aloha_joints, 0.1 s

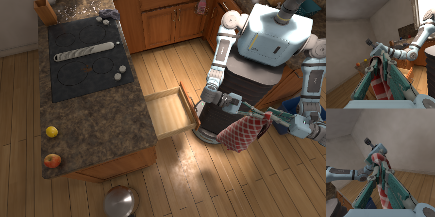R joints 42 -9 87 81 -93 153, 449 68 1260, -4 100 -5, 91 2 -42, 4. L joints 40 22 88 112 -91 110, 440 107 1280, 0 -100 0, -95 0 -31, 12. Torso joints 472. Camera 923 -159 1970, -39 -20 -90, -45 89 0
[0.706, 0.387, 1.531, 1.960, -1.587, 1.923, 0.10, 0.731, -0.149, 1.510, 1.412, -1.622, 2.674, 0.03, 0.472]

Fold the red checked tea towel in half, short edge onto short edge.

[0.708, 0.406, 1.515, 1.979, -1.594, 1.911, 0.10, 0.731, -0.150, 1.511, 1.411, -1.621, 2.675, 0.04, 0.472]
